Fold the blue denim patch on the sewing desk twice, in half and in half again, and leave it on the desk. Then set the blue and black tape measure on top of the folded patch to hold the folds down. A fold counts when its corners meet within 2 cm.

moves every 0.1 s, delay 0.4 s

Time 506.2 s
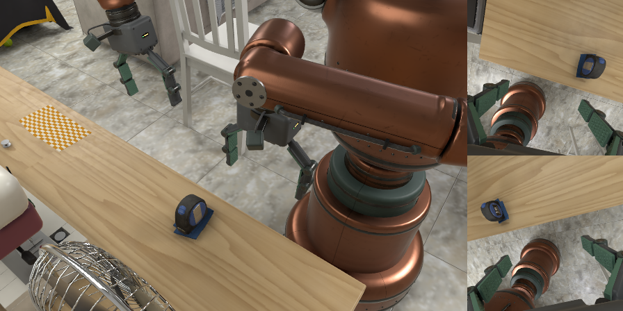C545 R454637434520597485423525559138e467579530 L513641377500600500418500557138e591582337

hold
hold
hold
hold
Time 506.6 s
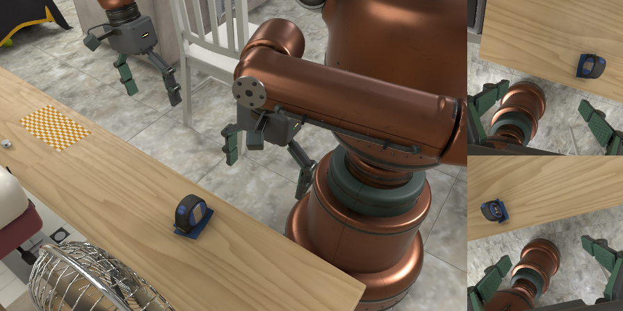C545 R454637434520597485423525559138e467579530 L513641377500600500418500557138e591582337

hold
hold
hold
hold
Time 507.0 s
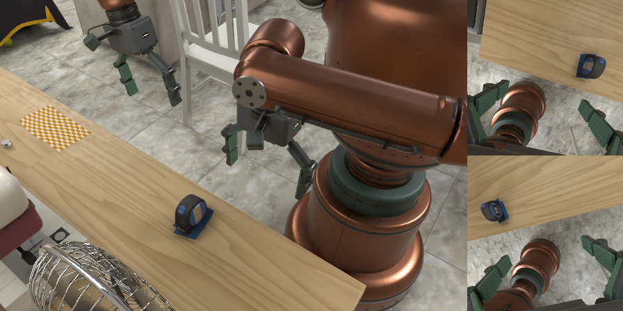C545 R454637434520597485423525559138e467579530 L513641377500600500418500557138e591582337

hold
hold
hold
hold
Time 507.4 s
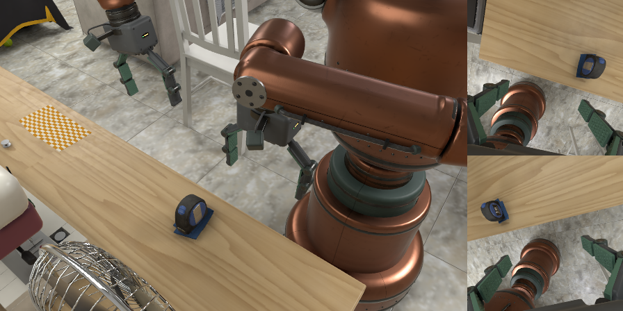C545 R454637434520597485423525559138e467579530 L513641377500600500418500557138e591582337

hold
hold
hold
hold
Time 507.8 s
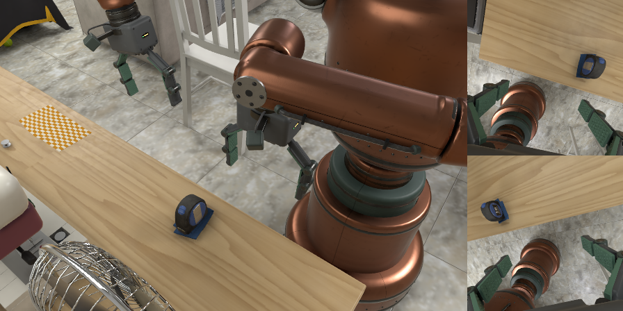C545 R454637434520597485423525559138e467579530 L513641377500600500418500557138e591582337

done
